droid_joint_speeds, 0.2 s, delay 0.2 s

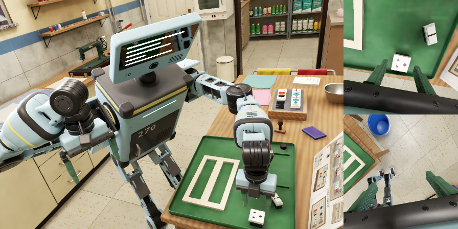R joints 163 68 -95 111 -60 116 -130, 380 -359 337, 0 0 -100, 0 -100 0, 110. L joints 121 -1 -95 49 94 -86 -14, 627 4 75, 1 1 -100, 90 44 1, 58. Torso joints 366. Base. Camera 972 -484 757, -73 49 -48, 62 77 -16

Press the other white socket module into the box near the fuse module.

[0.00, 0.00, 0.00, 0.00, 0.00, 0.00, 0.00, 0.00, -0.01, -0.03, 0.00, -0.04, 0.00, 0.00, -0.01, 0.48, 0.000, 0.000, 0.000, 0.00]
